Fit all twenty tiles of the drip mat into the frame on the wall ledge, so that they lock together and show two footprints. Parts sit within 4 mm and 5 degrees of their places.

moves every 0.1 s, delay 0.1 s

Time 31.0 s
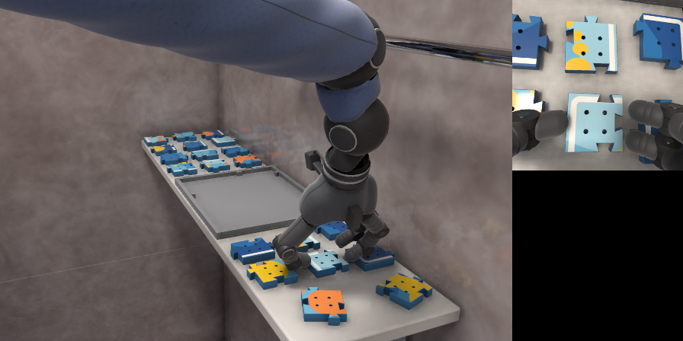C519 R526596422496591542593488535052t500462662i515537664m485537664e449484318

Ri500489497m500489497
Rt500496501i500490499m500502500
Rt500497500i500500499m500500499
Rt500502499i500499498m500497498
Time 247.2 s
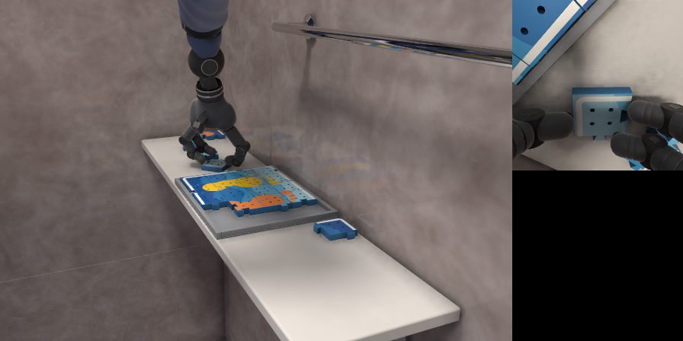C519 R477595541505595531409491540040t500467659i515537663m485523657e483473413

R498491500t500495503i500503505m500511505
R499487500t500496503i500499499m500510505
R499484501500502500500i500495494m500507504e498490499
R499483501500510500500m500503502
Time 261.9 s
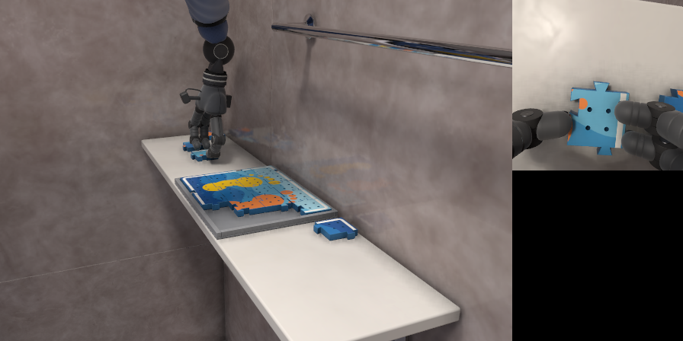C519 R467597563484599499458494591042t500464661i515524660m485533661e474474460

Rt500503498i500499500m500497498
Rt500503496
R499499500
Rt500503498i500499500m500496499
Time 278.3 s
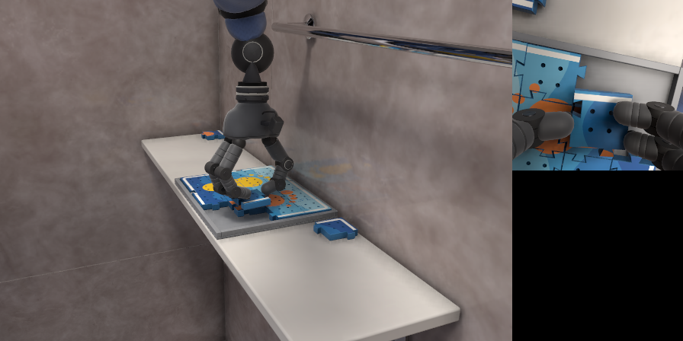C519 R498590468499599487412493452039t500467660i515523658m485535661e476457385

R505507494t500505498i500503501m500489496e502507498
R502505500e503507504
R500501501499500499500
hold
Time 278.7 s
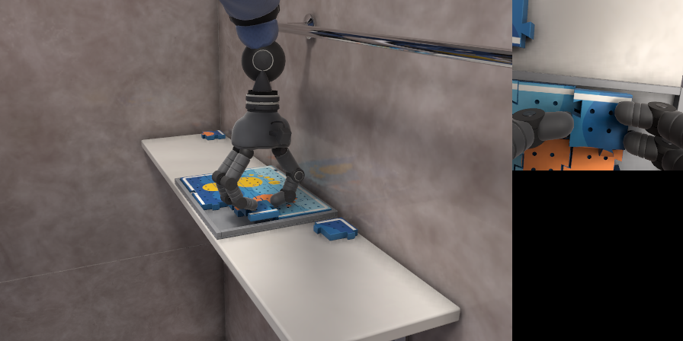C519 R501593463498599487410492458040t500467660i515525659m485535661e476459381

hold
R497498500501499499500
R496498499501498498500
R497500499
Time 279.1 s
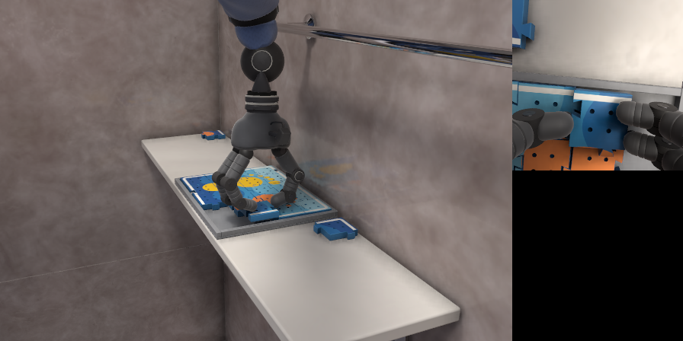C519 R501593463499599487410493458041t500467660i515525659m485535661e476459381

R499502500
R499503500
R499502500
hold
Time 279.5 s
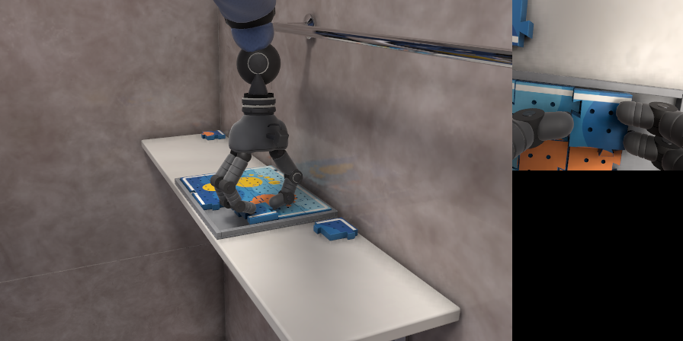C519 R501594463500599487410495457041t500467660i515525659m485535661e476459380

hold
hold
R499498500t500503499m500495498
R499497500t500500499m500499500
R499496500t500498500i500502500m500502503
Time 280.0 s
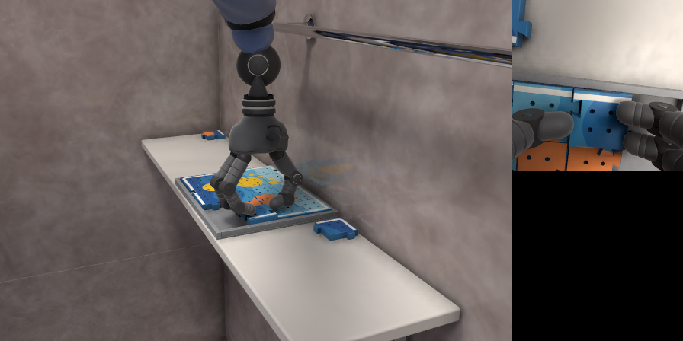C519 R501594463500599487410495457041t500467660i515525659m485535661e476459380

R498495500t500497500i500503500m500503505
R499493500t500495501i500506500m500505508
R499491500t500495503i500509504m500503504
R499491501t500497503m500499499
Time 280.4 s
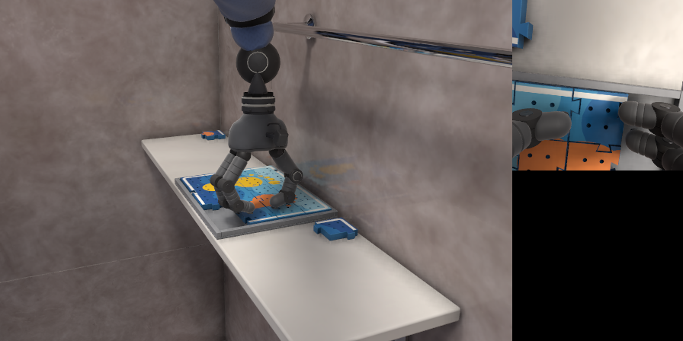C519 R501593462500599487410495457047t500464660i515528659m485539666e475459380

R498492501t500499502i500506504m500497495
R498493501
R499495501
R499497501
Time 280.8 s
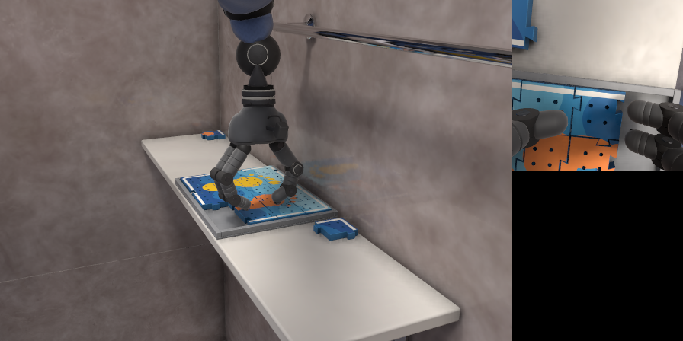C519 R501590463500599487410495457052t500461663i515536663m485537664e475457379

hold
hold
R496493501
R493488505501502500500
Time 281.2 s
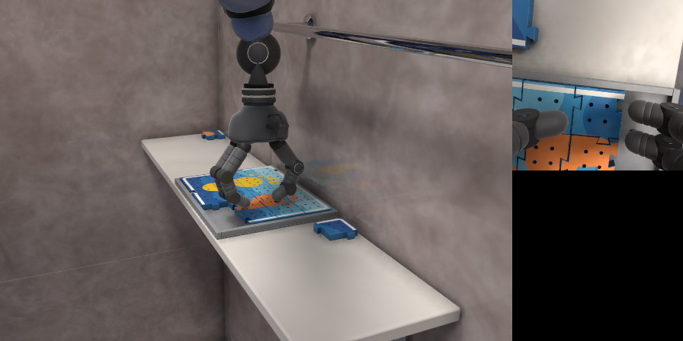C519 R501589463500599487410495457053t500461663i515537664m485537663e475457379

R487489519503507501500
R481494534505512502500e504504513
R478497546506516502500e506507519
R477497553507519502500e508513520
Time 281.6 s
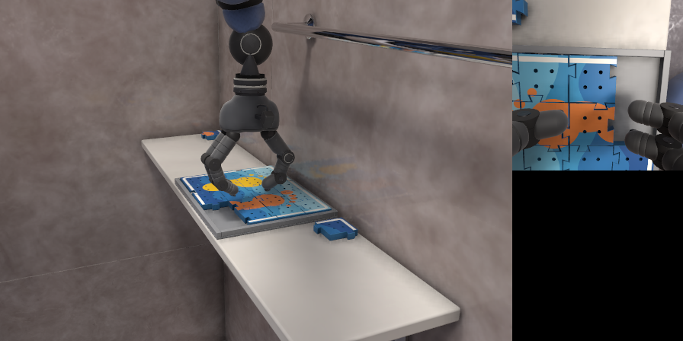C519 R495586473497600492405495468053t500461663i515537664m485537663e475456381

R479497554507520502500e508514519
R483498555508520502500e508515519
R487499556508519501500e508516521
R490499559509519500500e507516524
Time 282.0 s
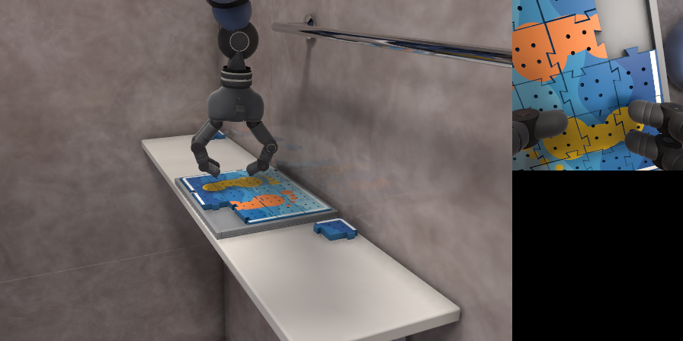C519 R487586496494600503400495496053t500461663i515537664m485537663e478461391

R491500559508519499500
R491500558508519499500
R491500557508519498500
R490500558508519497500e505516531
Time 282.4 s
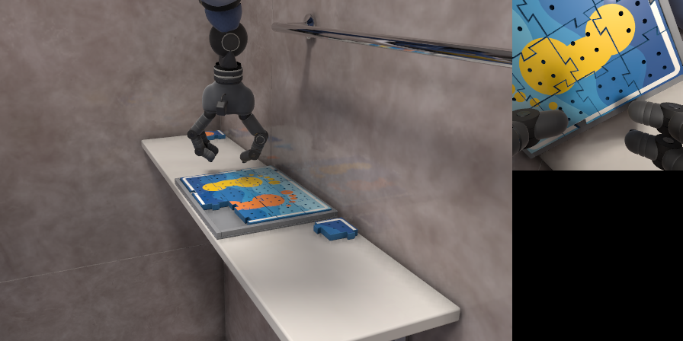C519 R484586521498599515403494523053t500461663i515537664m485537663e481466403

R491500557508519497500e503513534
R492500556508519496500e501511537
R492499557508519495500e499511542
R493497558507519495500e497510546
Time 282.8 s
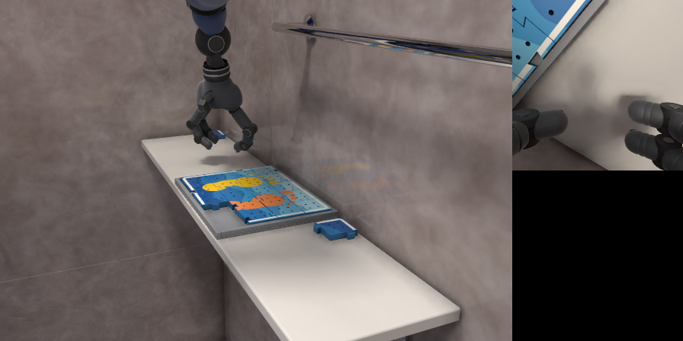C519 R481587545508597524413495549053t500461663i515537664m485537663e482471419

R494499558507519495500e495511550
R495500559506519494500e492512555
R495500560506519494500e487508561
R494499563506519494500
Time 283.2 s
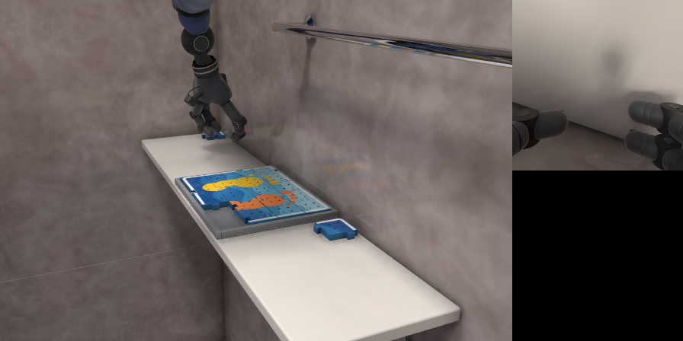C519 R479586570521594528429495571053t500461663i515537664m485537663e480474441

R493498562505518493500
R491499559504518492500
R491500552503516493500e471506564
R493500541503513494500
